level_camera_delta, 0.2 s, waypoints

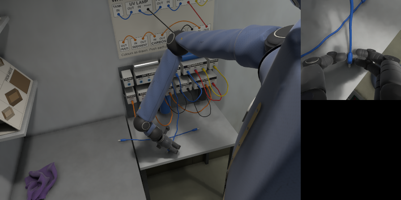R 13 1138 1007, 30 87 38, 79 0 -61, 22, tips 0 -23 159, 15 22 160, -15 22 160. Base. Camera 1883, -6 61 79, 100 9 0

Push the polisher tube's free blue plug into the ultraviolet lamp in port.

R502506502500500500499t500500500i500500500m500499500 B500500499
